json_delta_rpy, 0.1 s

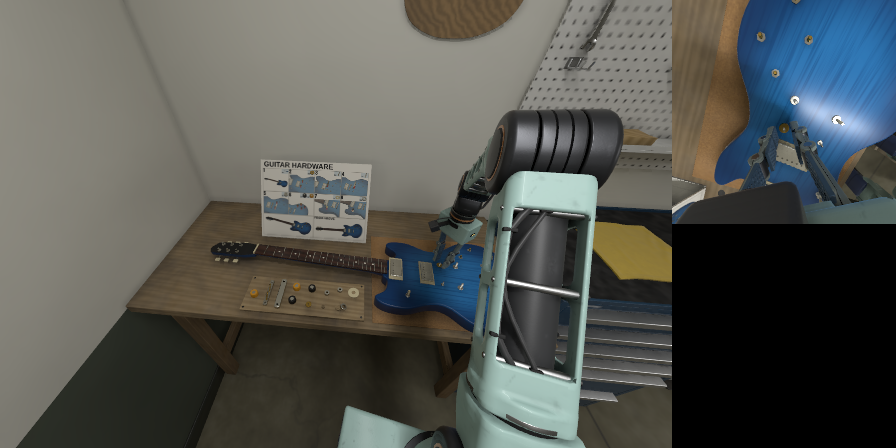R 572 -49 84, 0 -1 -100, -71 -71 0, 24. Base. Head 15 42. Camera 1 157 687, 72 19 -67, 26 -97 0

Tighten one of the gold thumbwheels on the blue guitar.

{"arm": {"position": {"x": 0.6, "y": -0.8, "z": -0.7}, "rotation": {"roll": 0.5, "pitch": 0.0, "yaw": 1.5}}}
